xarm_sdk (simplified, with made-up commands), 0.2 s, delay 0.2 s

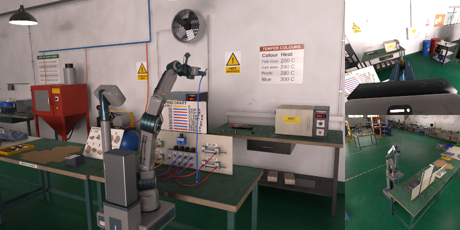R 409 -208 1597, 92 -36 -18, -36 -93 0, 14. Base. Camera -1190 -955 1625, 84 51 -16, 52 -86 -3
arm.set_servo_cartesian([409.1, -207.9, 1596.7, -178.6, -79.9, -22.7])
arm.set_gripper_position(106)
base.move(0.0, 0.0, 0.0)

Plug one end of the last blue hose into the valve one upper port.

arm.set_servo_cartesian([407.0, -209.3, 1596.9, -178.4, -79.9, -22.9])
arm.set_gripper_position(0)
base.move(14.1, 0.2, 1.4)
